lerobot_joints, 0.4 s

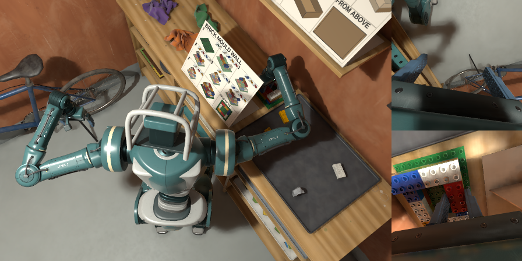R joints 76 70 -61 93 85 -106 -14, 448 -432 69, 2 -1 -100, -56 83 -2, 31. L joints 90 115 -62 135 110 -109 23, 199 424 117, 1 0 -100, 0 100 0, 110. Torso joints 255. Base. Camera -377 -117 1320, 42 2 -91, 4 -100 0
{"right_j1.pos": 76.2, "right_j2.pos": 70.4, "right_j3.pos": -60.5, "right_j4.pos": 93.0, "right_j5.pos": 85.4, "right_j6.pos": -105.9, "right_j7.pos": -13.6, "right_grip.pos": 28, "left_j1.pos": 89.8, "left_j2.pos": 115.3, "left_j3.pos": -61.9, "left_j4.pos": 134.9, "left_j5.pos": 110.4, "left_j6.pos": -109.0, "left_j7.pos": 23.1, "left_grip.pos": 100, "t1.pos": 255.2, "forward.pos": 0.0, "left.pos": 0.0, "turn_left.pos": 0.0}

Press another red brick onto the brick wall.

{"right_j1.pos": 74.3, "right_j2.pos": 70.4, "right_j3.pos": -61.3, "right_j4.pos": 92.8, "right_j5.pos": 85.0, "right_j6.pos": -103.9, "right_j7.pos": -13.9, "right_grip.pos": 21, "left_j1.pos": 89.6, "left_j2.pos": 114.7, "left_j3.pos": -61.6, "left_j4.pos": 134.8, "left_j5.pos": 110.6, "left_j6.pos": -109.3, "left_j7.pos": 23.6, "left_grip.pos": 100, "t1.pos": 254.2, "forward.pos": 0.0, "left.pos": 0.0, "turn_left.pos": 0.0}
